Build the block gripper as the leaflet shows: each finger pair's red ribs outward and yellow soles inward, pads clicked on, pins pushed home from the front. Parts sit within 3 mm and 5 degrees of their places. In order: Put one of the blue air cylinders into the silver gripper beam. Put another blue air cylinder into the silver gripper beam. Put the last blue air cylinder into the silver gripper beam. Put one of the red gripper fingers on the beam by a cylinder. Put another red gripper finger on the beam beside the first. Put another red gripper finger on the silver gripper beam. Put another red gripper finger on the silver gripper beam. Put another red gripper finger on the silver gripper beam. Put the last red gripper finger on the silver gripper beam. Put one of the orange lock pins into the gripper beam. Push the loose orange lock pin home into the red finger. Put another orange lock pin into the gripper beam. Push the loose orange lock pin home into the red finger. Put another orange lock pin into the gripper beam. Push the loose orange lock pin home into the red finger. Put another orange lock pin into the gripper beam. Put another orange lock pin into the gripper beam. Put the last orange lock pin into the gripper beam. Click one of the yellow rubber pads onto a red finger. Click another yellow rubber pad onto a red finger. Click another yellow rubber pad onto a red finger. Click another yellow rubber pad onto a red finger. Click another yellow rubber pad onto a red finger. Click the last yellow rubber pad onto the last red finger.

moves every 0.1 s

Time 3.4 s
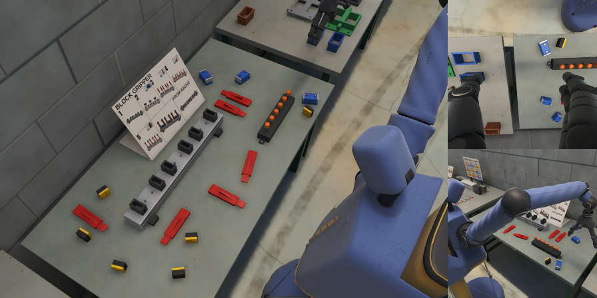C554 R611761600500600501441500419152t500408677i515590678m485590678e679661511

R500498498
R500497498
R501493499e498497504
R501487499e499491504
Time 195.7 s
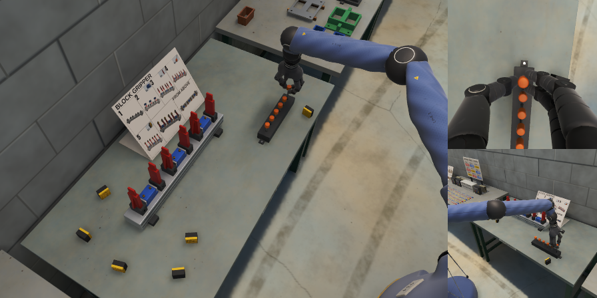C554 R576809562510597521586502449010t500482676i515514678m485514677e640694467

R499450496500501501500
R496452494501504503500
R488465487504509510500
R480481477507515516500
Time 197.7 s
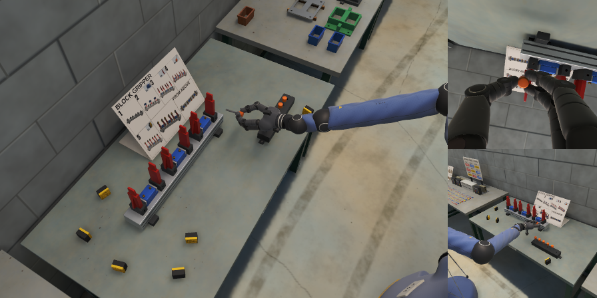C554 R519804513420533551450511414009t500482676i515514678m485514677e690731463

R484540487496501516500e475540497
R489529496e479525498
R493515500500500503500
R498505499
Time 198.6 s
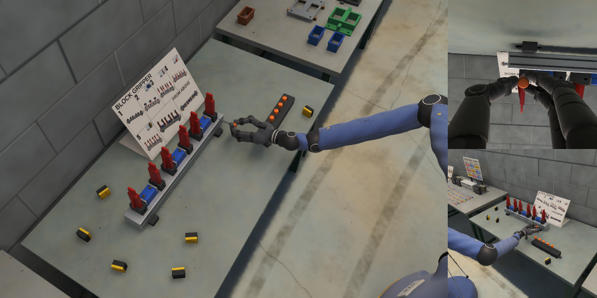C554 R514818510417523551448500415009t500482676i515514678m485514677e682743463

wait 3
R499498499
hold
hold
R500498499
R498498500
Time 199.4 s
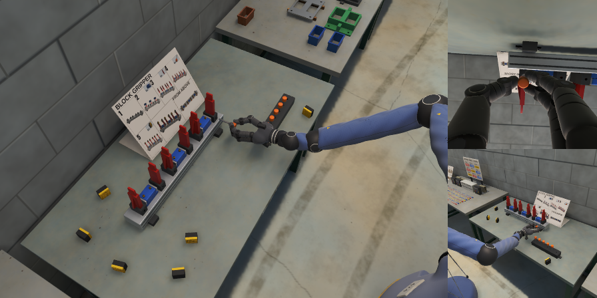C554 R514818510417523551448500415009t500482676i515514678m485514677e682743463

R497499500501500501500
R495499500501499502500
R494500501501499502500i500490496m500493498
R494499501501500502500
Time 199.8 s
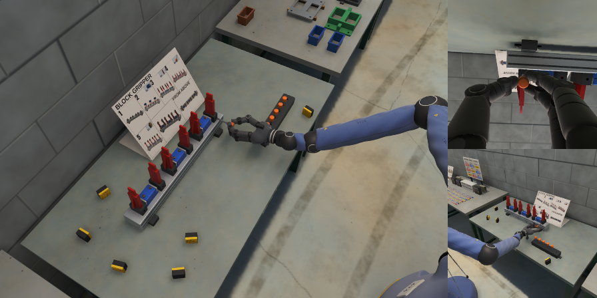C554 R511818511416520550449500414009t500482676i515514678m485514677e680745463

R495499501
R495498502
R496498501
R497498500
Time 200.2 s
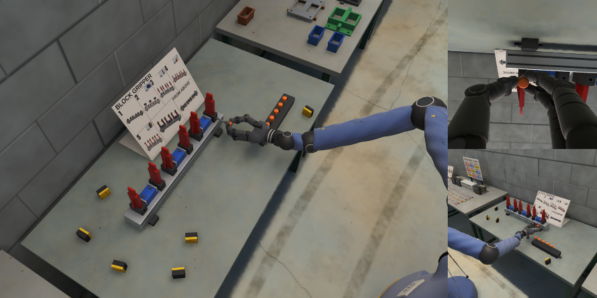C554 R509818513416519550449500414009t500482676i515514678m485514678e678746463

hold
hold
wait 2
R496498501
R490498504
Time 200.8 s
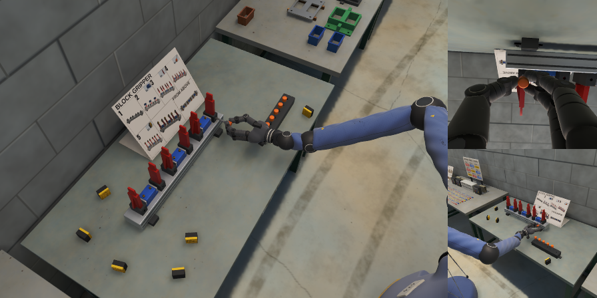C554 R508818513416519550449500414009t500482676i515514678m485514678e677746463

R484498507500501500500
R481498509e478502502
R483498508
R488498506
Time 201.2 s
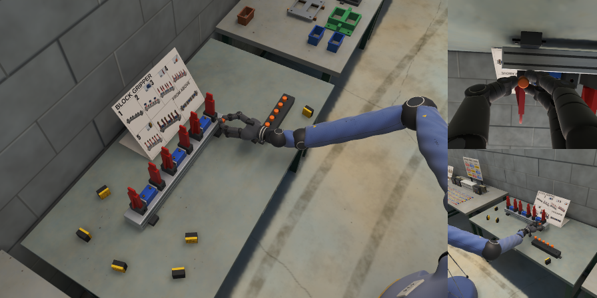C554 R501818517416519551448499415009t500482676i515514678m485514678e669747463

R495498502
hold
hold
hold
hold
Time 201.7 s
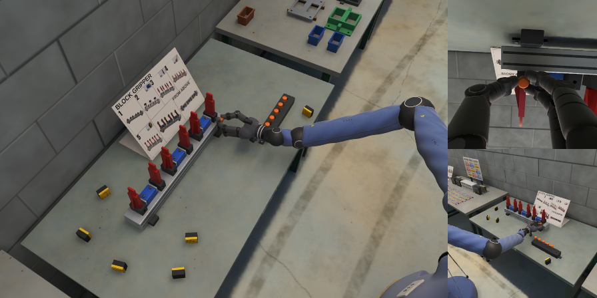C554 R499818518416519551448500415009t500482676i515514678m485514678e668747463

Rt500505498i500495498m500496499
Rt500501500i500499500m500499500
Rt500498500i500502500m500502500
Rt500497500i500503500m500503500
Rt500496500i500504500m500504500
